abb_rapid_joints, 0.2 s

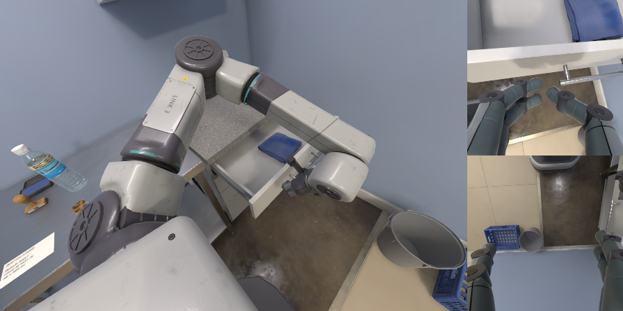R joints 145 32 -98 98 126 -99 -24, 556 -106 1151, 0 0 -100, 0 100 0, 126, tips 0 -75 146, 12 74 147, -12 74 147. L joints -53 147 57 118 -101 91 71, 472 213 836, 23 48 -85, 97 -21 14, 5, tips 0 10 142, 12 -11 145, -12 -11 145. Torso joints 158. Camera 184 73 1322, 36 60 -72, 73 -66 -18
T_ROB_R: MoveAbsJ [144.6,32.0,-97.7,97.7,126.0,-99.2,-23.6], vmax, fine, tool0;
T_ROB_R: g_MoveTo 126.1;
T_ROB_R: Set_thumb [0.0,-74.9,145.6];
T_ROB_R: Set_index [11.5,73.7,146.7];
T_ROB_R: Set_middle [-11.5,73.6,146.7];
T_ROB_L: MoveAbsJ [-52.9,146.7,57.3,118.0,-100.6,90.5,71.4], vmax, fine, tool0;
T_ROB_L: g_MoveTo 4.7;
T_ROB_L: Set_thumb [0.0,10.5,142.2];
T_ROB_L: Set_index [11.5,-11.4,144.8];
T_ROB_L: Set_middle [-11.5,-11.2,144.9];
Set_torso [157.6];

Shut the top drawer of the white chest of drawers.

T_ROB_R: MoveAbsJ [144.6,32.0,-97.7,97.8,126.1,-99.2,-23.5], vmax, fine, tool0;
T_ROB_L: MoveAbsJ [-55.4,145.5,54.5,118.5,-104.8,88.2,72.6], vmax, fine, tool0;
T_ROB_L: g_MoveTo 7.6;
T_ROB_L: Set_thumb [0.0,13.3,144.6];
T_ROB_L: Set_index [11.5,-13.2,146.0];
T_ROB_L: Set_middle [-11.5,-13.1,146.1];
